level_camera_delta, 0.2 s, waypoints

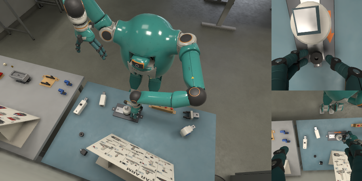R -238 540 561, 0 100 0, 96 0 -28, 126, tips 0 -75 146, 12 74 147, -12 74 147. L -8 929 387, 0 100 1, 44 -1 90, 39, tips 0 28 145, 12 -27 147, -12 -28 147. Base. Camera 967, -1 85 52, 100 1 0

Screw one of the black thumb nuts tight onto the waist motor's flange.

R500499500500500500500 L500500501499377499501t500500501i500500499m500500499 B499500500
